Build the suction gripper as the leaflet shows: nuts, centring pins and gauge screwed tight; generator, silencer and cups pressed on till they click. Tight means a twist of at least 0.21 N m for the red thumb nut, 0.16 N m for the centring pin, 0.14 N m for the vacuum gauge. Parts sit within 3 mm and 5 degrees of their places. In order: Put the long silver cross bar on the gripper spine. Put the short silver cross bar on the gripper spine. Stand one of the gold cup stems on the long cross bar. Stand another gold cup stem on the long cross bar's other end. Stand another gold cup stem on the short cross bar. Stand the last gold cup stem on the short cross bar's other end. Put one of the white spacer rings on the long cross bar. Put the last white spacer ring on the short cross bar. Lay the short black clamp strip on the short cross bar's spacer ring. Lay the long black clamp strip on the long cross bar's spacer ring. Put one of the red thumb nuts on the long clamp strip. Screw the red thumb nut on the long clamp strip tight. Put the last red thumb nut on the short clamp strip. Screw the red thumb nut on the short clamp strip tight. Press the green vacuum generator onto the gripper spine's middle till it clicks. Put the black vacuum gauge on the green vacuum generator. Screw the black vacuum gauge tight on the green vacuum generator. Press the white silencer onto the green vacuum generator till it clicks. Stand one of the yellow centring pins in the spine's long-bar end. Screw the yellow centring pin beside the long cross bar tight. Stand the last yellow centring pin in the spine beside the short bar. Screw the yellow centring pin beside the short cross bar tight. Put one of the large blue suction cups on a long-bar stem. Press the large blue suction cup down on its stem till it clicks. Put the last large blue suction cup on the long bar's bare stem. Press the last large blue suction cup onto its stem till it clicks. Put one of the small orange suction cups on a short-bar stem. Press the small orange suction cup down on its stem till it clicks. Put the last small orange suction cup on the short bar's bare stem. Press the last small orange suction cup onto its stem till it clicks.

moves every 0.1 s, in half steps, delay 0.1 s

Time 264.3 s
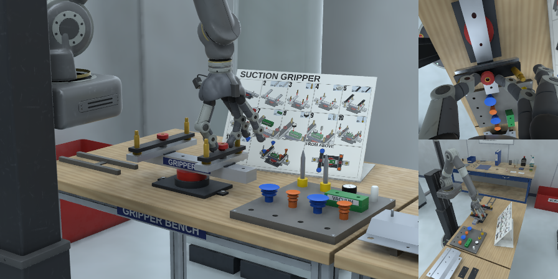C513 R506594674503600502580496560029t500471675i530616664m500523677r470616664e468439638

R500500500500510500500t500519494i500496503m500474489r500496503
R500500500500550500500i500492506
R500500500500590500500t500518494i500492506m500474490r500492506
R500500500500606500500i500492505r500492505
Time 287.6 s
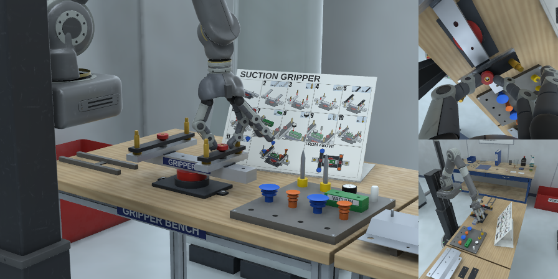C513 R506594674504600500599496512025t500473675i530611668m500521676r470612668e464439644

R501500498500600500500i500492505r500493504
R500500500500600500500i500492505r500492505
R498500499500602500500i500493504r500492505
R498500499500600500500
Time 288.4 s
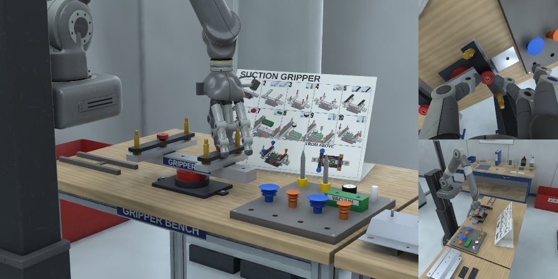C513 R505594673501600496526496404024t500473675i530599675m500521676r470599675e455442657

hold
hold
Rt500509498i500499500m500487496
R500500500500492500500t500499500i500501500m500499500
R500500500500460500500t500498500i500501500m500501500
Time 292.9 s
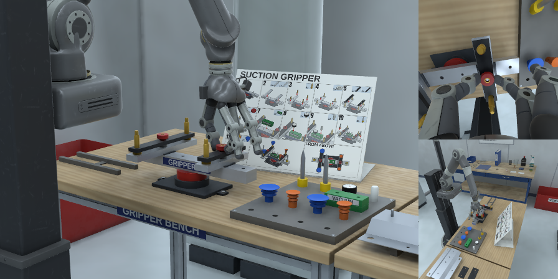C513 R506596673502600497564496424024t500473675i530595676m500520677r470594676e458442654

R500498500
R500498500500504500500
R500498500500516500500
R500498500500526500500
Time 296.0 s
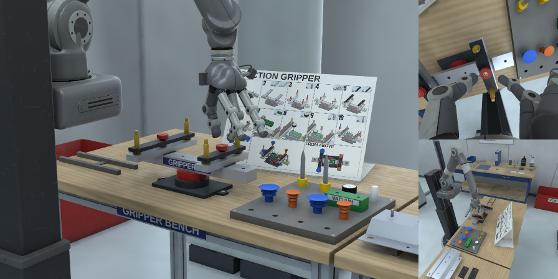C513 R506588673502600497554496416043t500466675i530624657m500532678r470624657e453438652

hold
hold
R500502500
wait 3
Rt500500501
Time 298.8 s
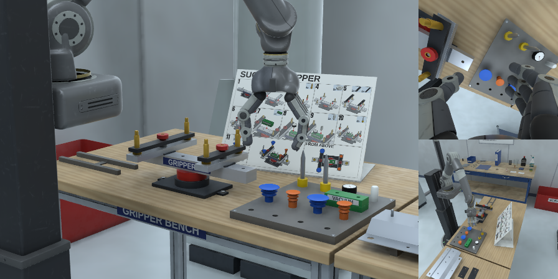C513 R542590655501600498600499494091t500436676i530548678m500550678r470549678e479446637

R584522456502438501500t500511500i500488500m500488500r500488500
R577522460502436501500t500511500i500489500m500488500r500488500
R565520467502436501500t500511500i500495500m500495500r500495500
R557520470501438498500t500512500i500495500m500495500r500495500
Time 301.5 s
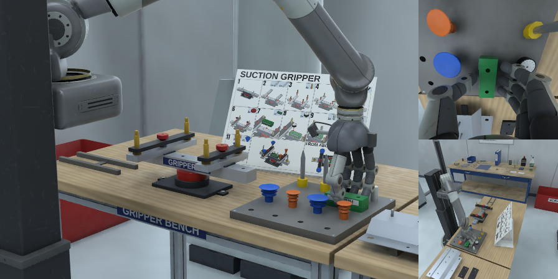C513 R577616636500600500562500579045t500465676i530533678m500533678r470533678e509478617

Ri500495500m500496500
Rt500505500i500495500m500496500r500496500
Rt500505500i500495500m500496500r500496500
Rt500499500i500495500m500496500
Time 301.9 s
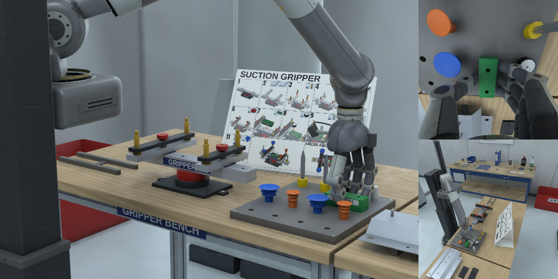C513 R577616636500600500562500579036t500469676i530527678m500528678r470528678e509478617

Ri500499500m500496500r500496500
Rt500506499i500497499m500498500r500498500
Rt500520494i500492497m500493498r500493498
Rt500532488i500485495m500488496r500488496
Rt500533486i500483494m500485495r500485495
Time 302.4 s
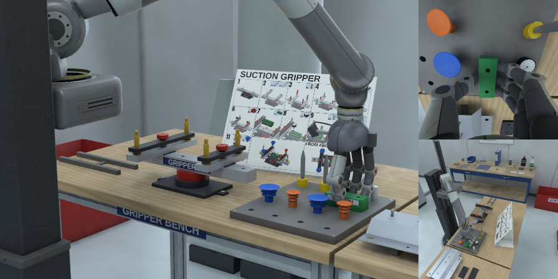C513 R577616636500600500562500579031t500471676i530525678m500526678r470526678e509478617

Rt500532486i500481494m500483495r500484495
Rm500483494
hold
hold
R500476500
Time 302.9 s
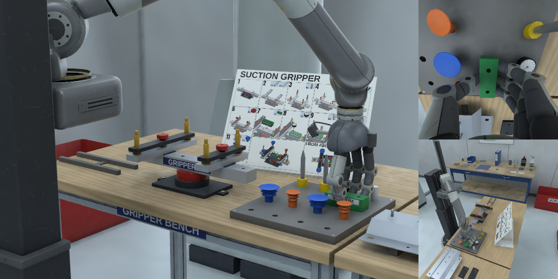C513 R577616636500600500562500579030t500473675i530525678m500526678r470526678e509478617

R500450500
R495420502
R486402506
R474390516
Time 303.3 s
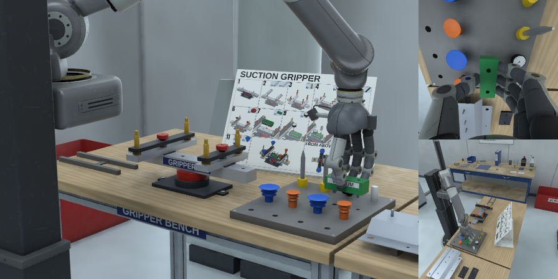C513 R576601636501600500562499579030t500473675i530525678m500526678r470526678e503467616

R459392525
R441404534
R425420544
R410442552
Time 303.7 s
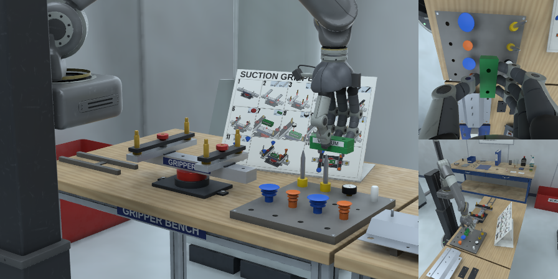C513 R564580644501600501562499579030t500473675i530525678m500526678r470526678e489450618

R401460557
R399476558
R398488559502498501500
R397496561
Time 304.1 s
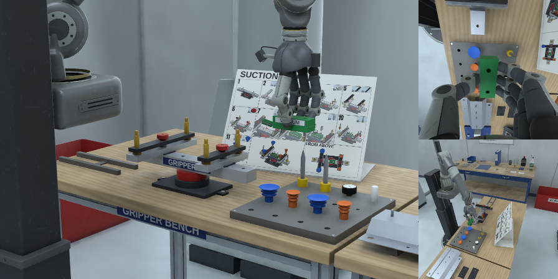C513 R542574657501600501561498579030t500473675i530525678m500526678r470526678e475439623

R395498560
R395500560
R398500559
R398504559
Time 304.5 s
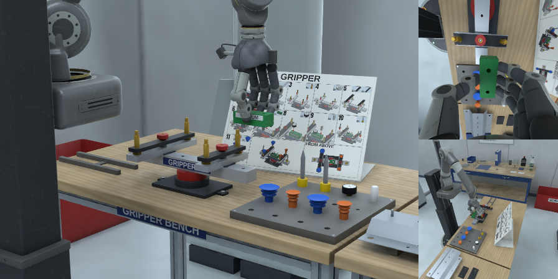C513 R519574670501600501561498579030t500473675i530525678m500526678r470526678e464433628

R398510559e469488518
R399522558
R405534554502500501500
R417552547
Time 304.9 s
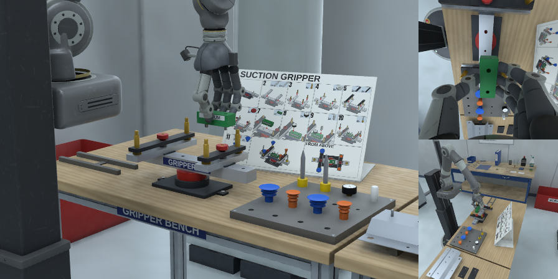C513 R496579683501600501561498579030t500473675i530525678m500526678r470526678e458432634

R433566537
R457566524
R480554513r500483494
R494536504
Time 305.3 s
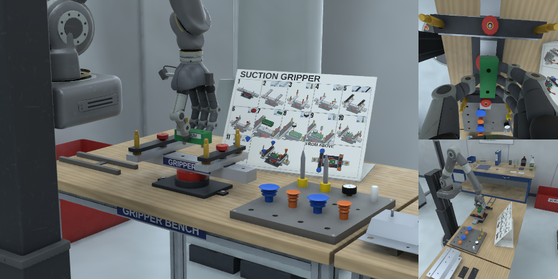C513 R486593689501600501561498579030t500473675i530525678m500526678r470526678e461438645

R498520499
R500508500
hold
R500498500
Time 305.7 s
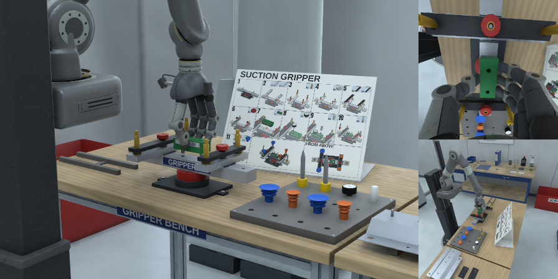C513 R486596689501600502561498579030t500473675i530525678m500526678r470526678e462440647

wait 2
R498504499500502500500
R498508499
R500508500
R500508500
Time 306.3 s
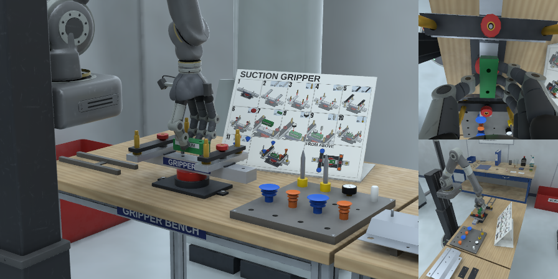C513 R485597689501600502562498579030t500473675i530525678m500526678r470526678e462440648

R500508500
R500506500
R500502500
R500500500
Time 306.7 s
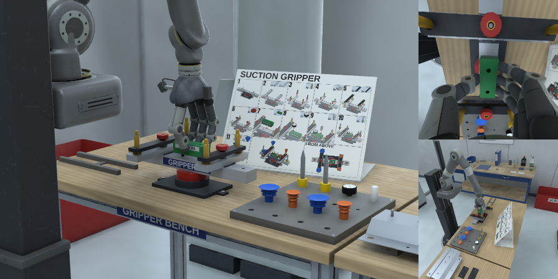C513 R485599689501600502562498579030t500473675i530525678m500526678r470526678e463441649

hold
hold
R500508500
R500516500
R500518500
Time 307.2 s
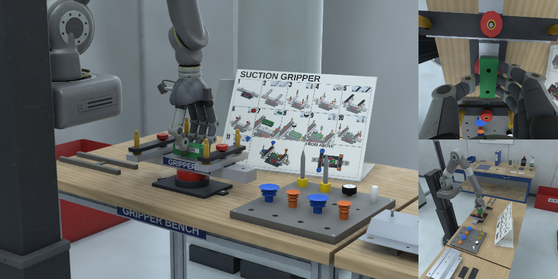C513 R485601689501600502562498579030t500473675i530525678m500526678r470526678e464442650

R500516500
R500520500
R500524500
R499524502
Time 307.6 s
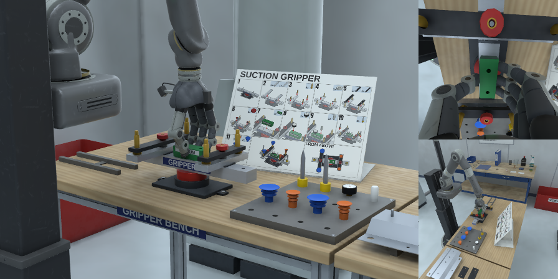C513 R485601689501600502562497579030t500473675i530525678m500525677r470525677e464443651

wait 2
R500514500
R500506500
R500500500
R500494500
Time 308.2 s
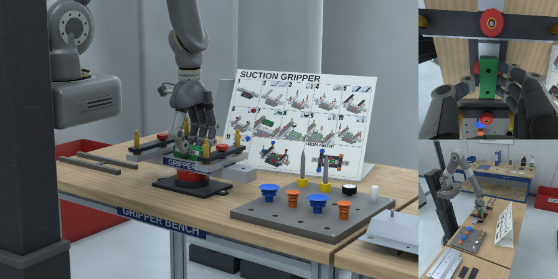C513 R486601689501600502562498579030t500472675i530525678m500525677r470525677e464443651

R499492502
hold
hold
Rt500517495i500491498m500492498r500492498
R500494500t500501500i500499500m500499500r500499500
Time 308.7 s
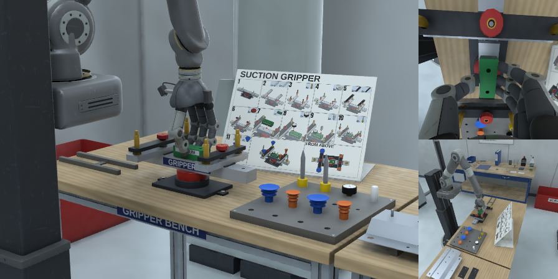C513 R486601689501600502562498579030t500472675i530525678m500525678r470526677e464443651

Rt500499500i500501500m500501500r500501500
Rt500498500i500503500m500503500r500503500
Rt500497499i500504499m500504499r500504499
Rt500495500i500507500m500506500r500506500
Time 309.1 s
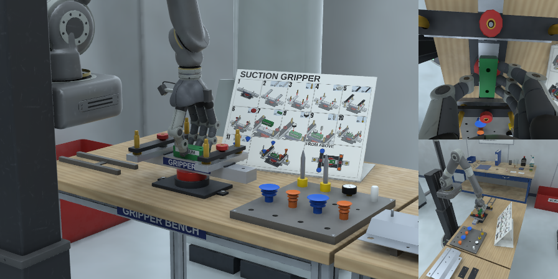C513 R486600689501600502562498579036t500469676i530528678m500528678r470528678e464442650

Rt500495500i500506500
Rt500497500
hold
Rm500501500
hold
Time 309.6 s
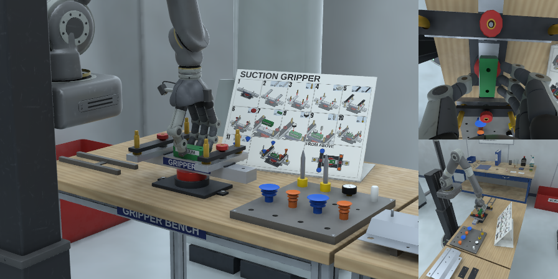C513 R486600689501600502562498579045t500465676i530533678m500533678r470533678e464442650

hold
R500484500
R500468500
R503464499
R505470498
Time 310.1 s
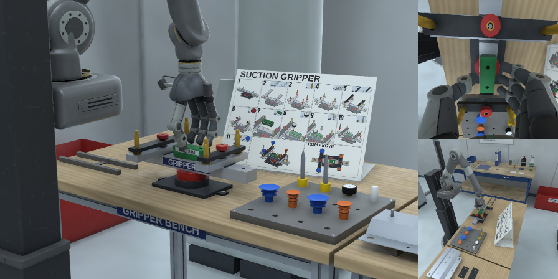C513 R486595689501600502562498579045t500465676i530534678m500533678r470533678e461439647

R505484498
R503496499
hold
hold
Rt500499500m500501500r500501501
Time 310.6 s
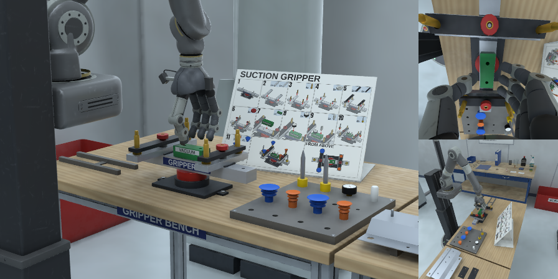C513 R486593689501600502562498579045t500465676i530534678m500533678r470533678e461438645

Rt500491503i500513502m500509502r500514503
Rt500473506i500537503m500527505r500542503
Rt500455503i500574489m500540503r500565494
Rt500451498i500569483m500547498r500573479
Rt500465495i500547482m500534495r500552477
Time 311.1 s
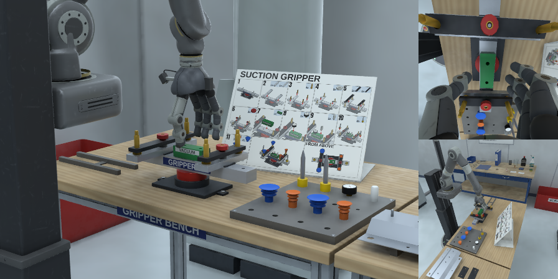C513 R486593689501600502562498579121t500427681i530597674m500572682r470595676e461438645

Ri500521488r500525486
Rt500491497i500512491r500511491
Ri500510492r500505495
R500496500t500501499m500496500
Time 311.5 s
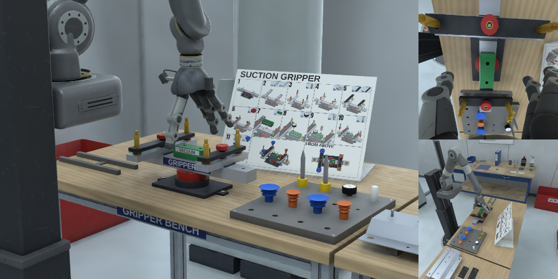C513 R486593689501600502562498579153t500409677i530619661m500590678r470621660e461438645

R505478498t500511499m500488500
R513458495m500488500
R537444487500498500500t500510499m500489499
R566440479500496500500t500508500m500489500
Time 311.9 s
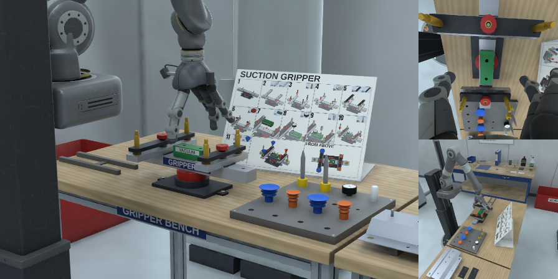C513 R489586688501600502561498579137t500418676i530625657m500578678r470619662e458434639

R589452472500496500500t500508500m500488500
R603466466500496500500t500507500m500488500
R609480464500494500500t500507500m500488500
R610490465500494500500t500507500m500488500
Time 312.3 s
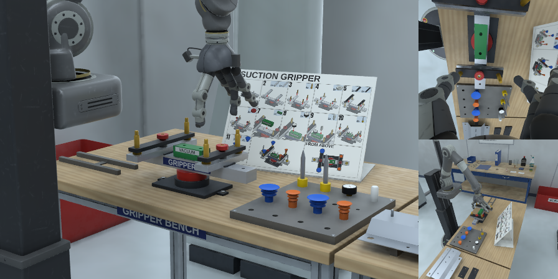C513 R509576681501600502558497581115t500427676i530625657m500564678r470619662e464434632

R611496463500496500500t500508500m500488500
R611498463500496500500t500508500m500488500
R610500465501496498500t500509500m500488500e556532481
R611502463501496498500t500510500m500488500e556536481
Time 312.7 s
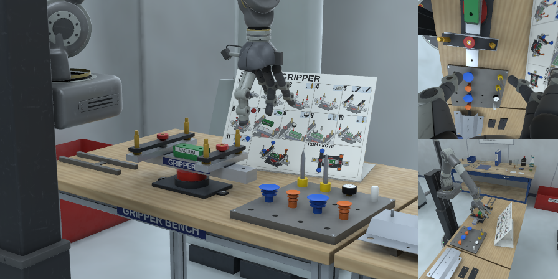C513 R534575673500600502555498583093t500434676i530625657m500550678r470619662e476441628

R610504462501496498500t500510500m500488500e556540485
R609510464499496497500t500510500m500488500e558546486
R608522466499494497500t500509500m500495500e562556488
R603536466501494498500t500509500m500495500e564564491
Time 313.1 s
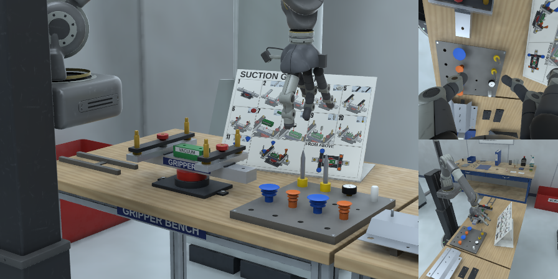C513 R558577665501600502552498585068t500445676i530625657m500537678r470619662e490452624

R593556469501494498500t500511500
R582574473t500512500m500498500
R561588480501496498500t500512500
R541592489502496496500t500503499i500499501m500495499
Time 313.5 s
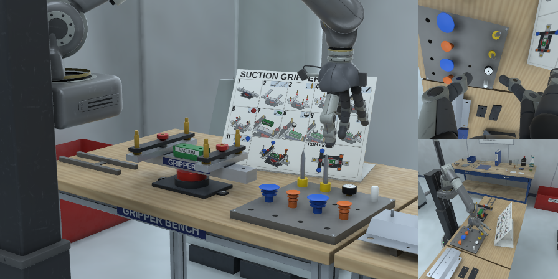C513 R578591658500600503549498587054t500457676i530625657m500534678r470619662e504470624

R521582494t500512497i500495504m500480494r500503498
R507562499500498496500t500503499i500499500m500497499r500505495
R502540501t500513498i500496503m500488497r500503498
R500524500t500500501i500503497m500512503r500504496
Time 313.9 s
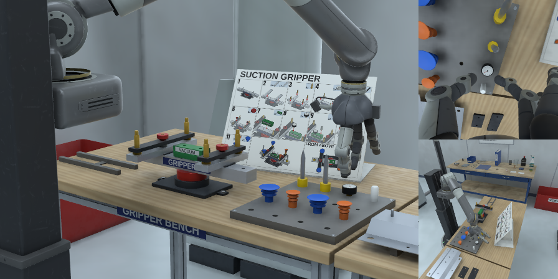C513 R583607657501600503547497588036t500465675i530622659m500523675r470621660e509480624

R500510500i500503498
hold
hold
hold
